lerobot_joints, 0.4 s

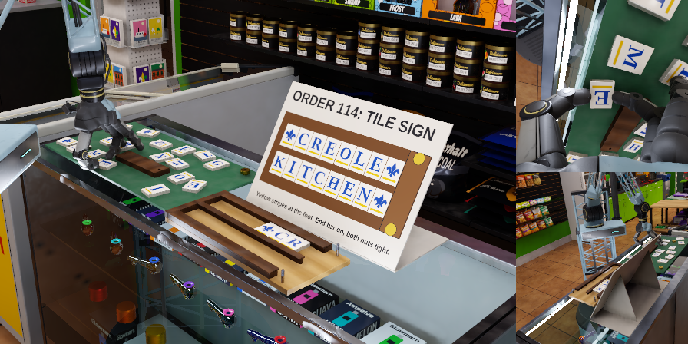R joints -16 27 46 142 -54 24 44, 285 348 17, 3 5 -100, 42 90 6, 32, tips 0 -29 158, 30 116 164, 0 26 160, -30 118 163. Torso joints 580. Camera 817 -1238 678, -7 92 -39, 100 8 1
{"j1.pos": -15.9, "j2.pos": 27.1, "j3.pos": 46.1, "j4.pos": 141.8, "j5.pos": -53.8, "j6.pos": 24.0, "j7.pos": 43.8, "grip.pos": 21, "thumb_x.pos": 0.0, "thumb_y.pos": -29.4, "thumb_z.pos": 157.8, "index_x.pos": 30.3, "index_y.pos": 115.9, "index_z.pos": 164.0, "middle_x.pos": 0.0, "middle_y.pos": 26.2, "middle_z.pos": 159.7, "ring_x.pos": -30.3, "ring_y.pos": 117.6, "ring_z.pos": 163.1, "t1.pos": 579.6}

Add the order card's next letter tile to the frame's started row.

{"j1.pos": -15.1, "j2.pos": 26.8, "j3.pos": 46.9, "j4.pos": 141.8, "j5.pos": -53.0, "j6.pos": 24.3, "j7.pos": 43.0, "grip.pos": 11, "thumb_x.pos": 0.0, "thumb_y.pos": -26.2, "thumb_z.pos": 156.7, "index_x.pos": 30.3, "index_y.pos": 106.7, "index_z.pos": 170.4, "middle_x.pos": 0.0, "middle_y.pos": 21.2, "middle_z.pos": 158.7, "ring_x.pos": -30.3, "ring_y.pos": 106.3, "ring_z.pos": 170.9, "t1.pos": 579.6}
